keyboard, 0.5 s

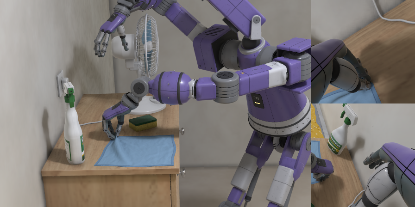R -173 441 1891, 0 100 0, -74 0 -68, 96, tips 15 -12 123, 21 106 124, 4 106 125, -13 107 122. L -183 726 1770, -4 100 7, 100 5 -2, 0, tips 15 -39 126, 21 -50 125, 4 -50 126, -13 -48 122. Camera 1693, -1 33 94, 100 4 0

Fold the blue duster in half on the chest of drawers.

L> d10 r17 thumb 6 -38 -24 index -2 21 -11 middle 1 10 -7
